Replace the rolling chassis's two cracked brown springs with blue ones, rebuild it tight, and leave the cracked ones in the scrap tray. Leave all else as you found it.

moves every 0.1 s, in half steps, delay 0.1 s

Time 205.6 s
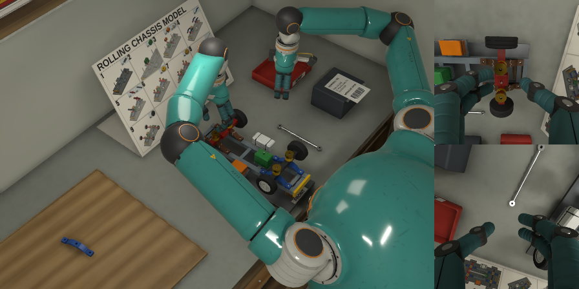C548 R542795570500600500481500402033t500474645i512524646m488524646e614752580 L493794538500600500423500564035t500526645i512474646m488475647e478737465

L501518488500496500500t500499500i500502500m500501500
L499518492
L500518494t500503501
L500516498
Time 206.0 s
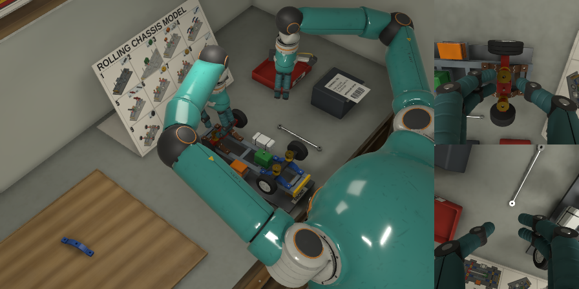C548 R542795570500600500481500402033t500474645i512524646m488524646e614752580 L493799536500600500421500561028t500522645i512478646m488478646e476737463

L500516498
L500516498
L500514500
L500514500
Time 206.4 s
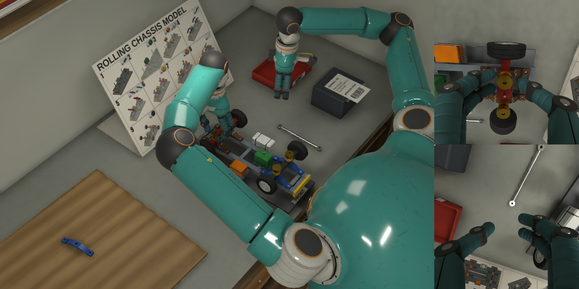C548 R542795570500600500481500402033t500474645i512524646m488524646e614752580 L493802535500600500421500561030t500524645i512477646m488477646e475739463

L500512500
L500510500
hold
hold
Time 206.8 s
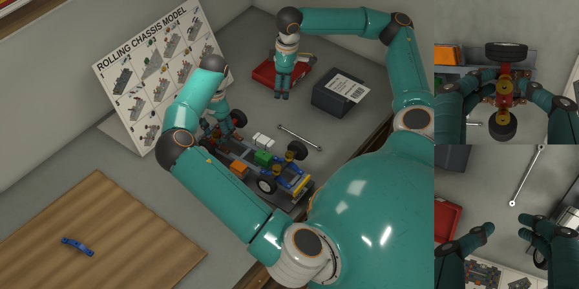C548 R542795570500600500481500402033t500474645i512524646m488524646e614752580 L493805535500600500421500561030t500524645i512477646m488477646e475740463

hold
Lt500485500i500514500m500515500
hold
Li500513500
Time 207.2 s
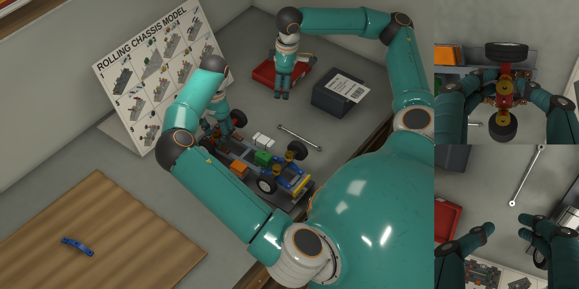C548 R542795570500600500481500402033t500474645i512524646m488524646e614752580 L493805535500600500421500561018t500518646i512483647m488482647e475740463

Lt500491499m500516498
Lt500486497i500510499m500518496
Lt500481494i500513497
Lt500477491i500516495
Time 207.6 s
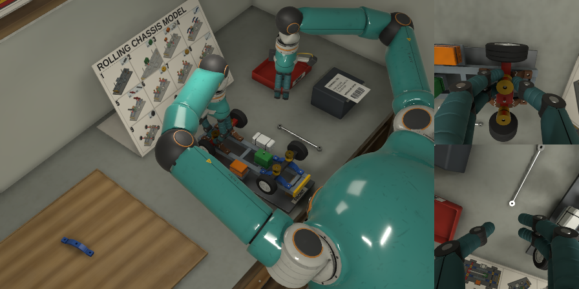C548 R542795570500600500481500402033t500474645i512524646m488524646e614752580 L493804535500600500421500562010t500515648i512489648m488487650e475740463

Lt500473486i500519492
Lt500470482i500521489
Lt500469480
hold
hold
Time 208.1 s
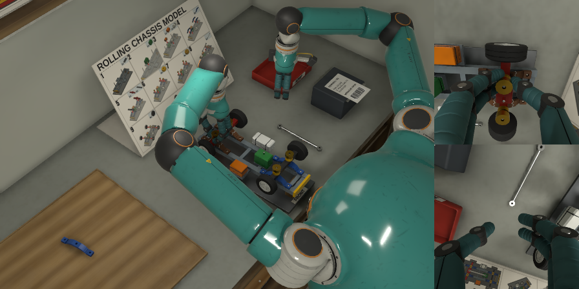C548 R542795570500600500481500402033t500474645i512524646m488524646e614752580 L493804535500600500421500561008t500513647i512489648m488486650e475740463

L502500500t500496499i500505498
L502498502t500493498i500507497
L502494502t500490496i500510495
L500492502t500484493i500513493
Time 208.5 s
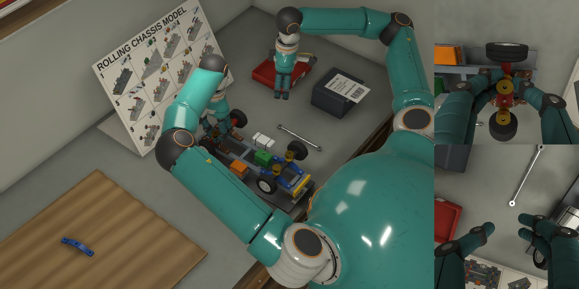C548 R542795570500600500481500402033t500474645i512524646m488524646e614752580 L493804535500600499421501561010t500515648i512489648m488488650e475740463

L498490502t500479490i500515492
L498486502t500475487i500517491
L500484502
L502482502
L502482502
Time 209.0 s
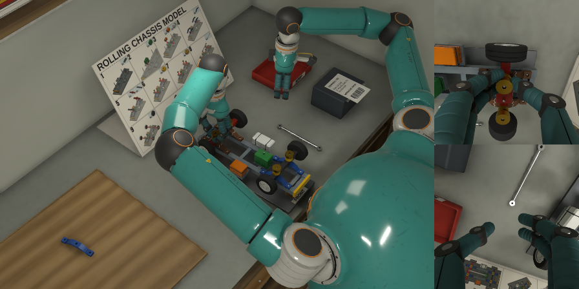C548 R542795570500600500481500402033t500474645i512524646m488524646e614752580 L493804535500600499421500561008t500513647i512489647m488487650e475740463

hold
hold
hold
hold
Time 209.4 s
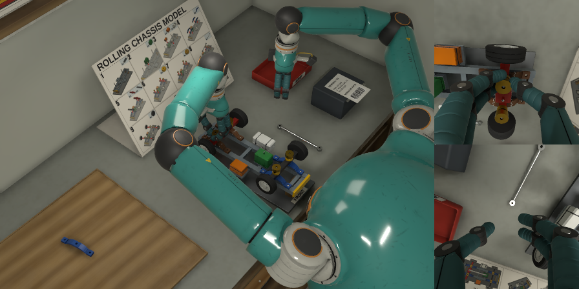C548 R542795570500600500481500402033t500474645i512524646m488524646e614752580 L493803536500600500421500561005t500511646i512494645m488484652e475739463

L506494498
L506498498
hold
hold
hold
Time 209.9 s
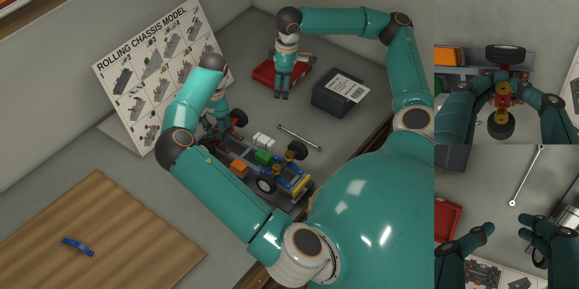C548 R542795570500600500481500402033t500474645i512524646m488524646e614752580 L493803536499600500421499561005t500511646i512495644m488484652e475739463

R496500496500494500500t500491500i500509500m500509500 L506498498t500499500i500499501m500510497
R487500493500488500500t500483500i500517500m500517500 Lt500501500i500501500m500501500
R479498490500480500500t500479500i500522500m500522500 Lt500501500i500499500m500498500
R473498488500472500500 L504498500t500501499i500498499m500497499
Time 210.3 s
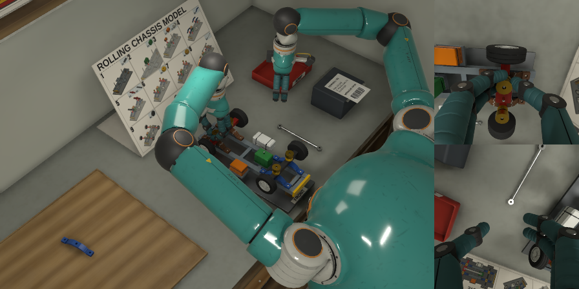C548 R540795569500600500487500401054t500463646i512535647m488535647e613753580 L493803535499600500421499561009t500514647i512494645m488483652e475739463

R469498487500468502500 L502496500t500502499i500496499m500496499
R469498487500468502500 L504494500t500506499i500491500m500493497
R467498487500466500500 L502488500t500514499i500480501m500488495
R467500487500468500500t500499500 L502484500t500511499i500478501m500493496
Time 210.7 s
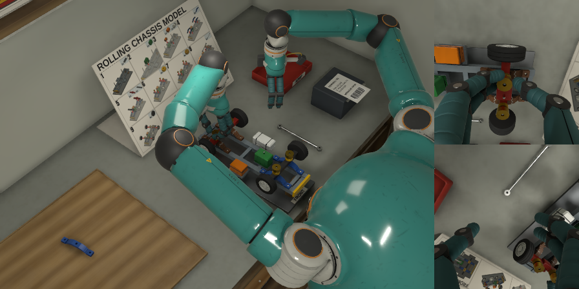C548 R533795566500600499511499401078t500452646i512547646m488547646e606754580 L493801536500600500421500561019t500518646i512487645m488477650e475739463

R479500490500480500500 Lt500505500i500487501m500498498
Li500499501m500502499
L500502498m500503500
Lt500499500
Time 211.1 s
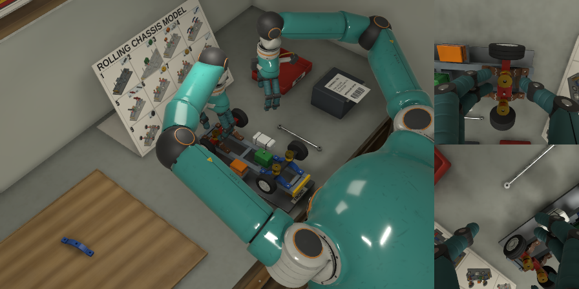C548 R529795565500600499523499403078t500452646i512547646m488547646e601754579 L493799535500600500421500561036t500526646i512472646m488473647e476738463

L500500500i500502500m500502500
hold
R492498497500494500500 L500494498t500508500i500492500m500492500
R479498490500480500500 L498486496t500517500i500484500m500484500
R469498485500468500500 L493480491t500522500i500479500m500478500
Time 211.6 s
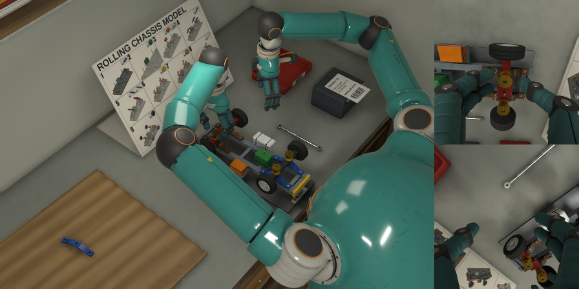C548 R529795564500600499525499403078t500452646i512547646m488547646e600754579 L493799535500600500421500561036t500527646i512474647m488474647e475738463

R466498483502466500500 L489482483
R464498483502466500500 L484488475
R466500483500466500500e467492491 L480492472
R465500485500466500500e471482488 L482494473i500498500
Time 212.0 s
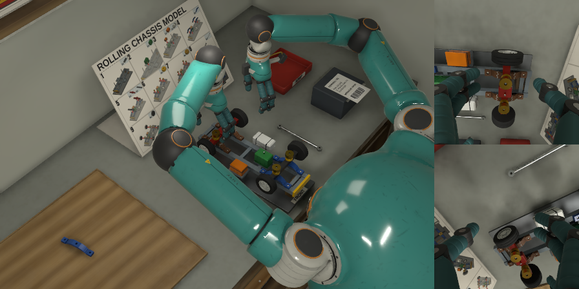C548 R522795561500600500548500412078t500452646i512547646m488547646e592755577 L491795532500600500421500561077t500548646i512454647m488453647e474736459

R465498485500466500500e469484487 L486496479
R467496485500466502500e469490487 L491494487
R471502486500468500500
R473500490500474500500 L498500500
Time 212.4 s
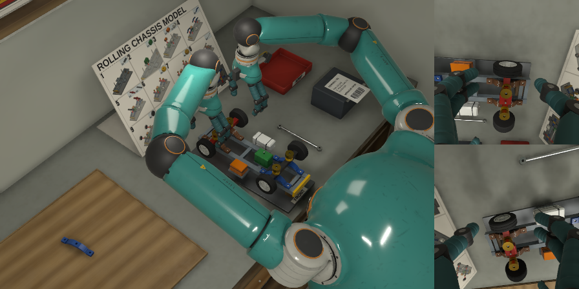C548 R514794557500600500569500427078t500452646i512547646m488547646e585752574 L488794527500600500421500561079t500549646i512453647m488452647e471735455

R479498494500482500500
R490498497500488502500
R496498498
hold
